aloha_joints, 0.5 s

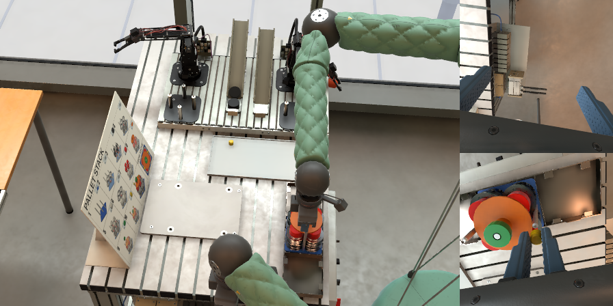R joints 79 16 -98 113 76 -84 93, 563 145 127, 0 0 -100, -10 99 0, 15. L joints 66 71 -62 110 84 -97 37, 698 482 277, 0 0 -100, 0 100 0, 110. Torso joints 782. Base. Camera 566 1105 1601, 13 -61 -78, -98 -20 0
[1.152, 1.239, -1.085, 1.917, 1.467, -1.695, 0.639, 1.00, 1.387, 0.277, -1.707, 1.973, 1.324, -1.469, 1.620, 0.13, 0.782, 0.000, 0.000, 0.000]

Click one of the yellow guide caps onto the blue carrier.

[1.152, 1.239, -1.085, 1.917, 1.467, -1.695, 0.639, 1.00, 1.379, 0.276, -1.714, 1.977, 1.314, -1.466, 1.627, 0.00, 0.782, 0.000, 0.000, 0.000]
